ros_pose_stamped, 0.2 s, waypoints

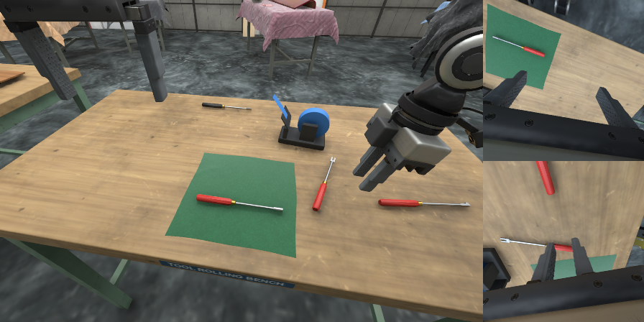R 389 -211 931, 1 18 -98, -100 4 0, 26. L 362 177 1103, 0 0 -100, 0 100 0, 110. Base. Camera 123 4 1209, 73 3 -68, 5 -100 0
right_pose: {position: {x: 0.3888, y: -0.2108, z: 0.9309}, orientation: {x: -0.691, y: 0.717, z: 0.062, w: 0.068}}
right_gripper: {position: 0.0259}
left_pose: {position: {x: 0.3622, y: 0.1766, z: 1.1025}, orientation: {x: 0.000, y: 1.000, z: 0.000, w: 0.001}}
left_gripper: {position: 0.1100}
base: {forward: 0.0000, left: 0.0000, turn_left: 0.000}

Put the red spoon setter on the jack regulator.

right_pose: {position: {x: 0.3914, y: -0.2523, z: 0.9271}, orientation: {x: -0.697, y: 0.714, z: 0.045, w: 0.049}}
left_pose: {position: {x: 0.3628, y: 0.1765, z: 1.1023}, orientation: {x: 0.000, y: 1.000, z: 0.000, w: 0.001}}
base: {forward: -0.0001, left: 0.0001, turn_left: 0.000}
